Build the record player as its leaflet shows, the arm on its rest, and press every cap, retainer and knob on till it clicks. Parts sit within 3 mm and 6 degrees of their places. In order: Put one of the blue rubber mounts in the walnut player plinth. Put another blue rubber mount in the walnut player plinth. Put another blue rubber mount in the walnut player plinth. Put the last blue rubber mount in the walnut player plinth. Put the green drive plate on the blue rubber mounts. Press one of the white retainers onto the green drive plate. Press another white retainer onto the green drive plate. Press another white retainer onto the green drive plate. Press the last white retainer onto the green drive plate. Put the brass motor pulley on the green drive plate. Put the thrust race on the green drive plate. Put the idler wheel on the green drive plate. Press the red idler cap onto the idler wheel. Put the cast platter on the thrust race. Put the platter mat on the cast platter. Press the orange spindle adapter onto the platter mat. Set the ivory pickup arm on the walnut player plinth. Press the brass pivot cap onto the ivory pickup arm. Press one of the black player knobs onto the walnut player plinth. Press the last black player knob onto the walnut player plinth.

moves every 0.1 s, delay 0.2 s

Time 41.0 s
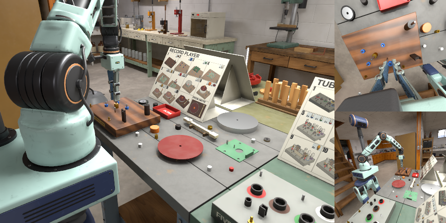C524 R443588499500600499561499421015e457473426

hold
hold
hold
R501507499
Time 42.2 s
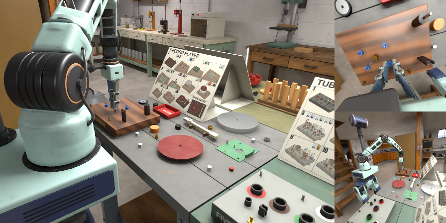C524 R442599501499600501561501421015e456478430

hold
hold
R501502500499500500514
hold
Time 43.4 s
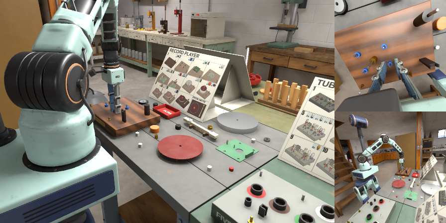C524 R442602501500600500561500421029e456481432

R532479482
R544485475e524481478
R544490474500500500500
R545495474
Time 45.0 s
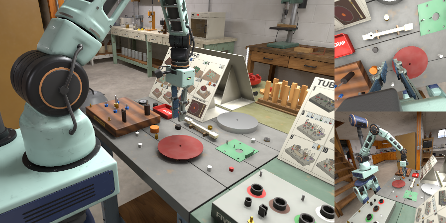C524 R513593461499600500561501421025e488464401

R545505474e520508486
R546506474500501499500e520509486
R546507473
R544507474
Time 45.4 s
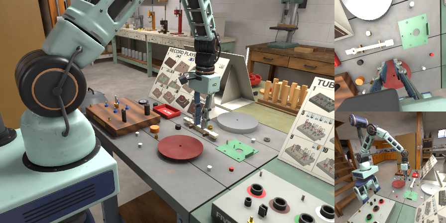C524 R533595449499600500561501421025e498467394

R545508474
R545509475
R544510474
R540510476
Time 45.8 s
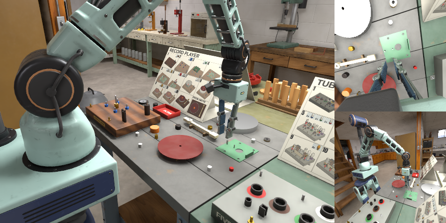C524 R554599438500600500561500420025e507472388

R532509481
R522508488
R512505494
hold
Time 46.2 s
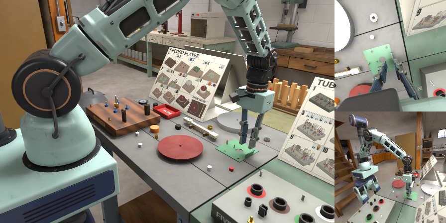C524 R570603429499600500561501420025e516480384

hold
hold
R500500500
hold
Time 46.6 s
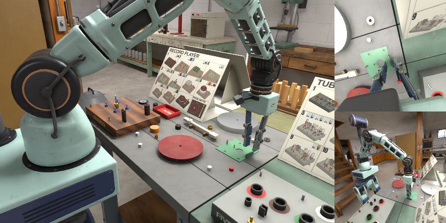C524 R571604428500600500561500420025e517482383

hold
R500504500
R500509500
R500515501
R500518501
R500515500
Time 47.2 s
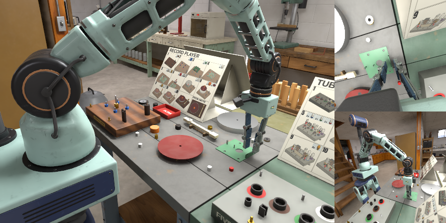C524 R571605428500600500561500420025e518482384

R500511500
hold
hold
R500501500
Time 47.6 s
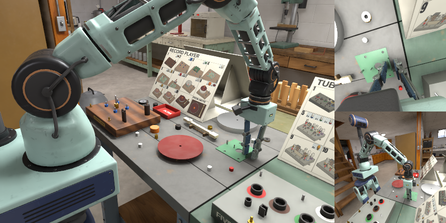C524 R571612428500600500561500420024e519486385

R500501500500500500489
hold
hold
hold
R500500500500500499486
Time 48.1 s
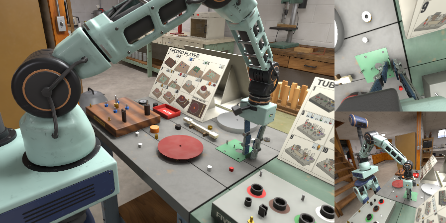C524 R571612428500600500561500420016e519486385

hold
hold
hold
hold
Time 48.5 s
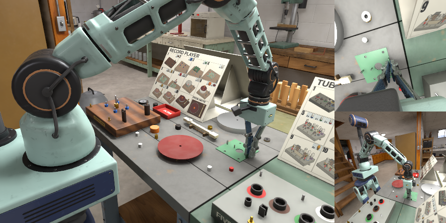C524 R571612428501600500561500420003e519486385

hold
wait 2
R500493501
R498485502
R488476507
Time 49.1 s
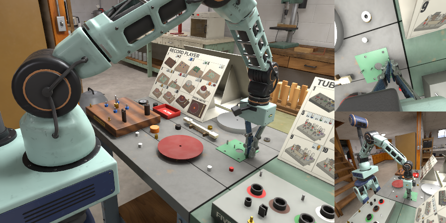C524 R571612428501600500561500420003e519486385

R476470513500500501500
R467470520500503501500e480475504
R460474524500507501500e478476507
R457479526500509501500
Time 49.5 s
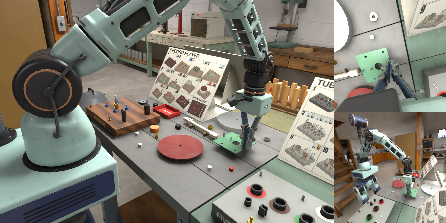C524 R568605430501600500561499420003e514479385

R457482526500511501500
R456484526501515501500
R456485526501518501500
R455485526500520501500
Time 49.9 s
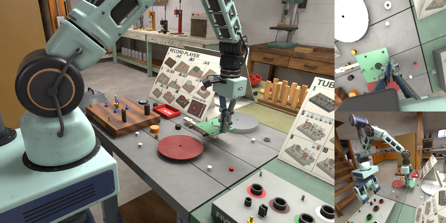C524 R548594441501600500549499413003e503469390

R456487526500520500500
R455488526500519500500
R456489526501519501500
R456490527501520501500
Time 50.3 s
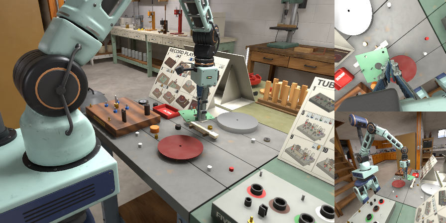C524 R528588453502600500522500402003e490462396

R456490526501520501500
R454490527501520500500
R455492527501519500500
R455492527501519500500e479500512
